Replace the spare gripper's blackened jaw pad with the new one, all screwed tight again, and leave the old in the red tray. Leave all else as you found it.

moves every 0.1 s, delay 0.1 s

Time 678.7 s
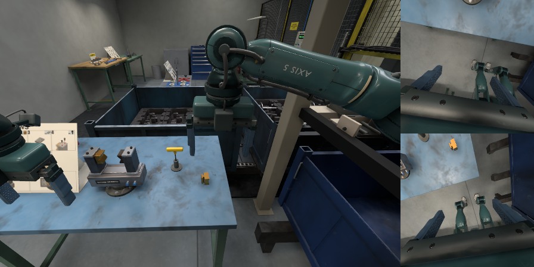C532 R508560325500600500600500496110e577524303 L416573303500600500600500496110e368516246 E502532

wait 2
L499500500
L498500501500499499500
L496500501501498498500e497506496
L495500501501497497500e497508494
L494501502501497496500e496510493
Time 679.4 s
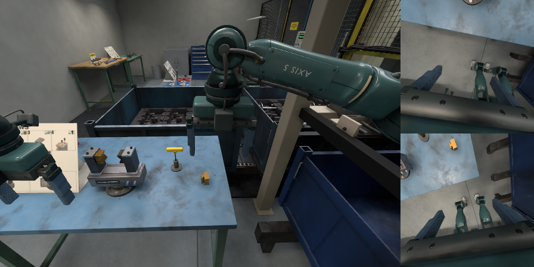C532 R508560325500600500600500496110e577524303 L415573304501600500600499498110e367518245 E502532

L494501502501496496500e496513494
L494501503501496495500e495515494
L494503503500496494500e495517494
L495504504501497493500e495520495
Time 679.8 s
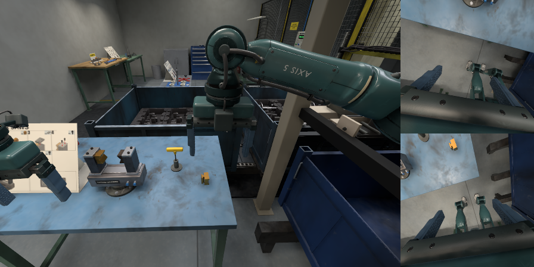C532 R508560325500600500600500496110e577524303 L412573305508600502600492503110e365523242 E502532

L497504505501497493500e495522496
L499505506501498493500e496524500
L501506507500499492500e497526503
L505506508500500492500e498526506
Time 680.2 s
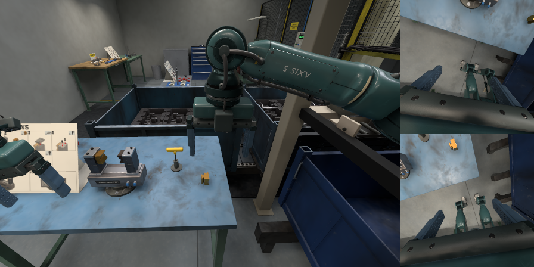C532 R508560325500600500600500496110e578524304 L411575307519598504598481507110e363533241 E502532

L508507509500501492500e499526510
Re499499500 L511506511500503492500e501526514
L514505513500505493500e502524519
L518504515500506494500e504520523
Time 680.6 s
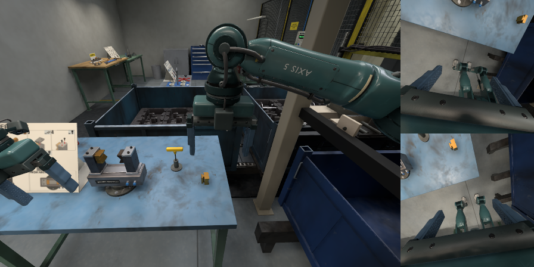C532 R508559325500600500600500496110e577524304 L415578311532595503595468504110e363546247 E502532

L521503515500507495500e506517526
L523501515501508496500e508513529
L525499515501509497500e509509530
L525497515501510499500e511504532
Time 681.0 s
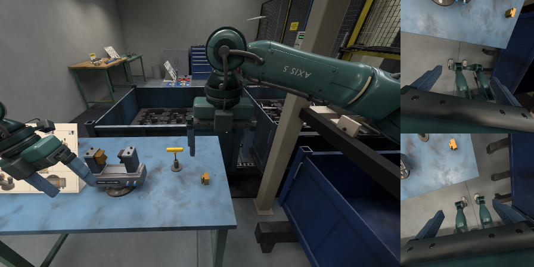C532 R508560325500600500600500496110e577524303 L423579317538592499592462495110e365551256 E502532

L525495515501511501500e513498534
L525494514501511503500e514494534
L523493513502510505500e514490531
L521492512502509506500e515486529
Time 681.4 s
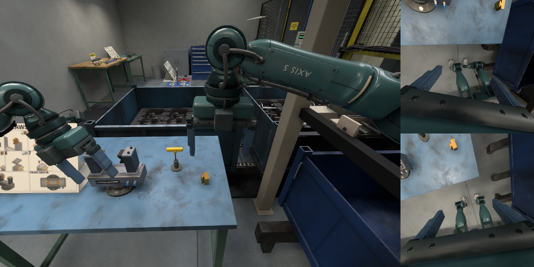C532 R508560325500600500600500496110e577524303 L434577323537593494591463480110e371551270 E502532

L519490512502509507500e515482527
L517490511502509508500e515479525
Re500500500 L514490510503507508500e515479520
L511489509503506509500e514478517
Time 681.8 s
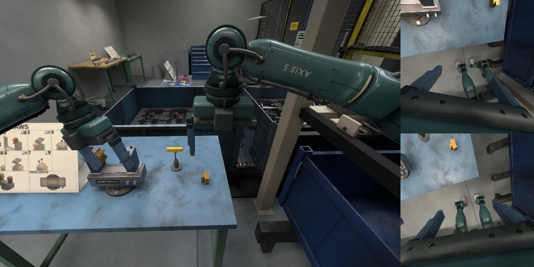C532 R508559325500600500600500496110e577524303 L442573328526596492591473467110e377544282 E502532

L508489508503506509500e513478514
L507489507503505508500e512478511
L505491507503503508500e511480509
L503491506503503508500e510482507
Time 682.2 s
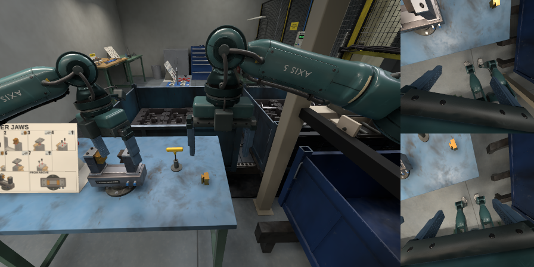C532 R508560325500600500600500496110e577524303 L446569332513599495590487458110e383535289 E502532

L502492505503502507500e509485505
L502493504502502505500e507488503
L501495503501501503500e505490502
L500497501501501502500
